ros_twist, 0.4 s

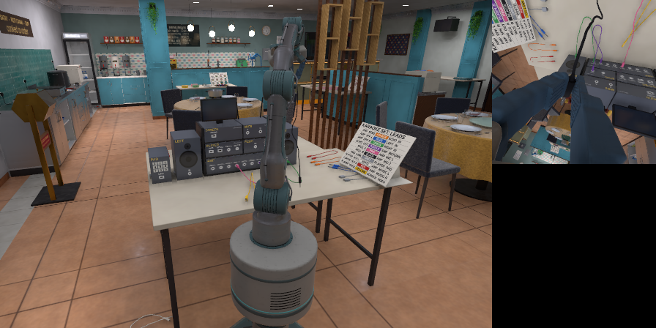R 472 -233 1381, 39 -22 -89, 14 97 -17, 10. Base. Camera -931 313 1511, 91 -20 -36, -22 -98 -1

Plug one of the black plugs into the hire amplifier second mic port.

twist: {linear: {x: 0.000, y: 0.000, z: 0.000}, angular: {x: 0.00, y: 0.00, z: 0.00}}
gripper: {position: 0.000}
cmd_vel: {linear: {x: 0.000, y: 0.000}, angular: {z: 0.000}}
